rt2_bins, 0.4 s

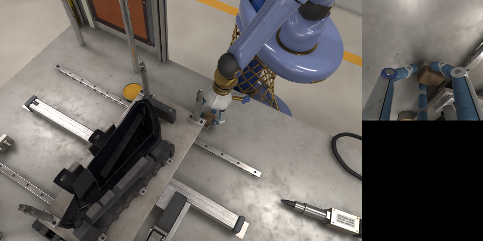R 270 -412 834, 5 -13 -99, 64 -76 13, 36, tips 0 -21 147, 25 14 147, -25 14 147. Camera 696 -648 1669, -45 14 -88, 25 97 2

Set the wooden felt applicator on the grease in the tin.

0 128 128 128 128 128 128 202 128 133 128 128 128 128 128 128 128
